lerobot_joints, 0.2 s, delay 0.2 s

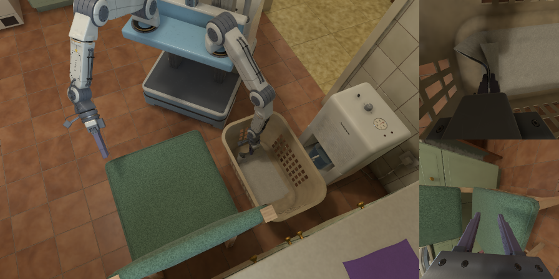R joints 1 52 90 -81 -37 -42, 908 -54 609, 58 58 -57, -40 -40 -82, 40. L joints 64 116 65 1 -7 70, 431 490 70, 5 11 -99, 71 70 11, 4. Torso joints 379. Camera 1167 431 1606, -42 -12 -90, -36 93 4
{"right_j1.pos": 1.2, "right_j2.pos": 51.7, "right_j3.pos": 90.1, "right_j4.pos": -81.2, "right_j5.pos": -37.0, "right_j6.pos": -41.8, "right_grip.pos": 50, "left_j1.pos": 63.6, "left_j2.pos": 116.0, "left_j3.pos": 64.7, "left_j4.pos": 1.5, "left_j5.pos": -7.5, "left_j6.pos": 69.7, "left_grip.pos": 5, "t1.pos": 379.2}

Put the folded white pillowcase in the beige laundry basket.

{"right_j1.pos": 1.2, "right_j2.pos": 51.7, "right_j3.pos": 90.1, "right_j4.pos": -81.1, "right_j5.pos": -37.0, "right_j6.pos": -41.8, "right_grip.pos": 50, "left_j1.pos": 63.7, "left_j2.pos": 117.7, "left_j3.pos": 63.5, "left_j4.pos": 0.9, "left_j5.pos": -9.3, "left_j6.pos": 70.2, "left_grip.pos": 0, "t1.pos": 379.2}
